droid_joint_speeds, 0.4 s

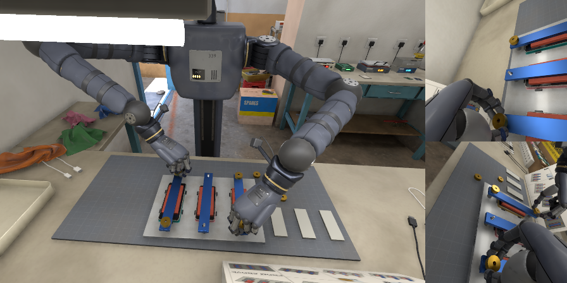R joints 107 38 -130 118 82 -22 10, 439 -65 66, 1 0 -100, 33 94 0, 17, tips 14 28 124, 24 59 125, 6 62 125, -10 43 56, -22 42 50. L joints 78 40 -88 82 92 -47 -17, 616 133 67, 0 0 -100, -57 82 0, 17, tips 15 -29 124, 23 -62 125, 6 -62 125, -10 -43 56, -22 -42 51. Torso joints 655. Base. Camera 899 58 533, -80 -2 -60, -4 100 2

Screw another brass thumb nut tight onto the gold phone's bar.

[-0.02, 0.01, 0.02, 0.02, -0.15, -0.04, 0.18, 0.98, 0.000, 0.000, 0.000, 0.000, 0.000, 0.000, 0.000, 0.000, 0.000, 0.000, 0.000, 0.000, 0.000, 0.000, 0.000, -0.01, -0.02, 0.02, -0.05, 0.08, -0.05, -0.15, 0.97, 0.000, 0.000, 0.000, 0.000, 0.000, 0.000, 0.000, 0.000, 0.000, 0.000, 0.000, 0.000, 0.000, 0.000, 0.000, 0.001, 0.000, 0.000, 0.000]
